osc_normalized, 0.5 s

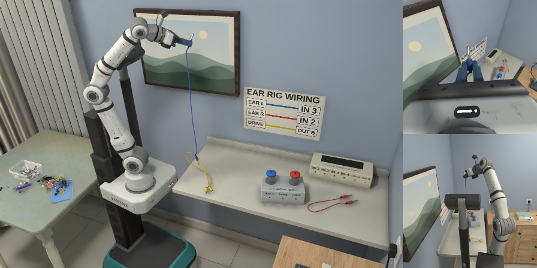R 290 226 717, 52 74 -42, 82 -58 0, 13. Base. Camera 1162 -927 1144, -50 69 -53, 83 56 -6

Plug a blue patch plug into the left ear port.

[0.056, 0.056, -0.019, 0.000, -0.001, 0.024, 1.00, 0.000, 0.000, 0.000]
